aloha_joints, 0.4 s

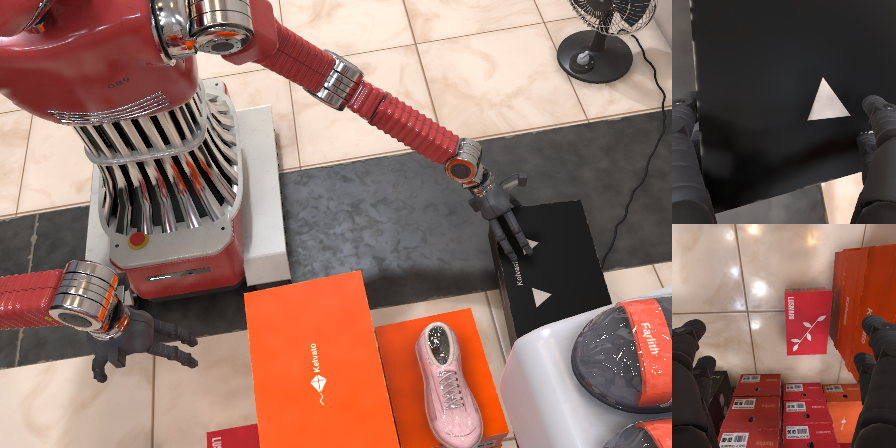R joints 91 7 -63 95 57 -112 -16, 580 33 453, 0 0 -100, 0 100 0, 126, tips 18 -74 147, 18 74 147, -18 74 147, -18 -74 147. L joints 9 24 45 57 52 -24 104, 264 773 109, 39 49 -78, 92 -20 33, 126, tips 18 74 147, 18 -75 146, -18 -76 146, -18 78 145. Torso joints 5. Camera 1010 385 1432, -54 -1 -84, 13 99 -10
[0.164, 0.426, 0.782, 1.000, 0.911, -0.419, 1.807, 1.00, 0.018, 0.074, 0.147, 0.018, -0.075, 0.146, -0.018, -0.076, 0.146, -0.018, 0.078, 0.145, 1.595, 0.116, -1.095, 1.654, 0.996, -1.955, -0.285, 1.00, 0.018, -0.074, 0.147, 0.018, 0.074, 0.147, -0.018, 0.074, 0.147, -0.018, -0.074, 0.147, 0.005]

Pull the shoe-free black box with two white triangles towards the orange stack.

[0.307, 0.158, 0.987, 1.248, 0.292, -0.570, 2.180, 1.00, 0.018, 0.074, 0.147, 0.018, -0.074, 0.147, -0.018, -0.074, 0.147, -0.018, 0.070, 0.148, 1.595, 0.115, -1.095, 1.654, 0.996, -1.955, -0.285, 1.00, 0.018, -0.074, 0.147, 0.018, 0.074, 0.147, -0.018, 0.074, 0.147, -0.018, -0.074, 0.147, 0.005]
